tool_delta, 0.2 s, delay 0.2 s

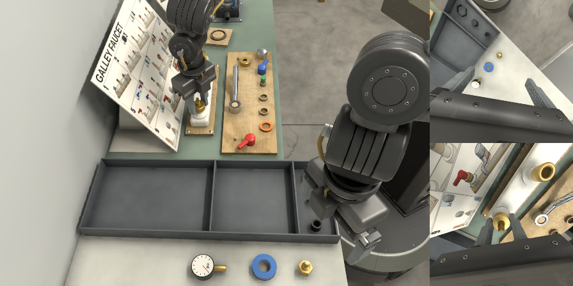R -92 684 676, 1 100 0, 72 0 69, 35. L 146 522 241, 0 100 0, 43 0 -90, 110. Camera 761, -5 78 62, 100 7 0

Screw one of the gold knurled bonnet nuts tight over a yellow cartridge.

R500500499500500507492 L501500500500500500500
